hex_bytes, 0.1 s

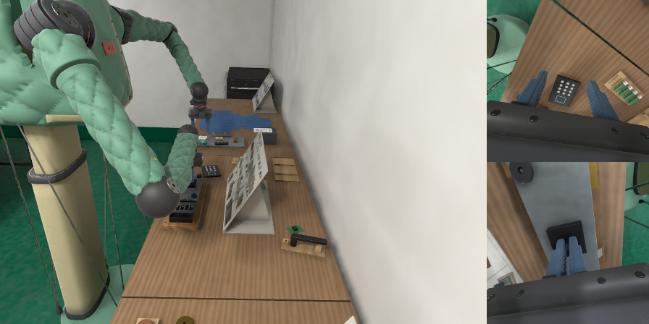R -213 671 1239, 0 100 1, -100 0 0, 7. L -204 565 1578, 0 100 0, 94 0 34, 64. Base. Camera 745, 1 42 91, 100 -3 0

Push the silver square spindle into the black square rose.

800800800800800800CD28008008008008008006B4800800800
